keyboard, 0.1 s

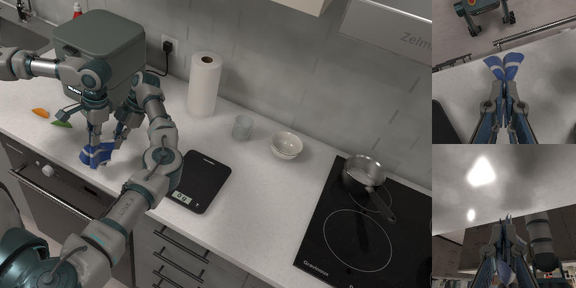R -204 844 784, -39 85 -36, 67 -1 -74, 2. L -252 782 736, -10 99 -10, -68 0 74, 4. Base. Camera 931, 10 71 70, 99 -14 0

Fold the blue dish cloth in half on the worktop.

R> d3 r5 i2 l2 x1 L> f1 i1 l1 z3
